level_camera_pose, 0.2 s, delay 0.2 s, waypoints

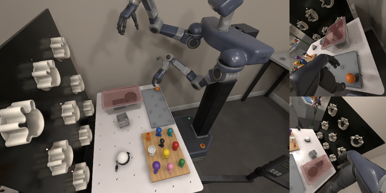R -101 310 898, 0 100 0, -75 0 -66, 96, tips 15 -12 123, 21 106 124, 4 106 125, -13 107 122, -28 104 102. L 87 776 944, 0 100 -1, 76 0 64, 56, tips 15 -11 125, 24 -82 126, 7 -82 126, -10 -40 66, -21 -39 60. Base. Camera 881, -2 70 71, 100 3 0
R475578474500600500425500434096t500500500i500500500m500500500r500500500l500500500 L522694486500600499576500564056t500500500i500500500m500500500r500500500l500500500 B500500500

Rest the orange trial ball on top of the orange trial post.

L522702490500600500577500564055
